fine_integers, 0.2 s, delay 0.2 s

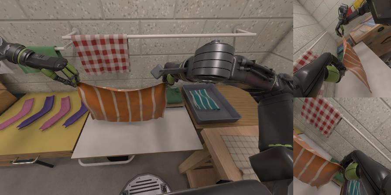R 420 -140 332, 26 2 -97, 97 4 26, 0, tips 15 43 123, 21 57 125, 4 54 124, -13 50 122, -28 52 109. L 474 251 333, 1 -26 -97, -3 97 -26, 0, tips 15 -48 121, 22 -55 125, 4 -57 124, -12 -52 121, -28 -54 109. Base. Head -8 45. Camera 104 -10 587, 70 -10 -71, -14 -99 0
41996,-14017,33214,20402,21324,2856,0,1459,4348,12271,2150,5650,12535,448,5437,12447,-1267,5026,12161,-2750,5215,10940,47410,25080,33318,-554,31054,-4106,0,1535,-4810,12056,2190,-5482,12499,421,-5667,12449,-1234,-5192,12131,-2772,-5399,10946,0,0,0,-1393,7853

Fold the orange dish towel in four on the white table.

41954,-14023,33231,20400,21322,2859,0,1755,5824,11657,2036,4594,12126,462,5103,12304,-1267,5063,12160,-2755,5208,10940,47412,25063,33316,-551,31055,-4107,0,1726,-5686,11664,2077,-4700,12140,456,-5345,12280,-1235,-5233,12133,-2765,-5395,10947,-1,6,3,-1422,7862
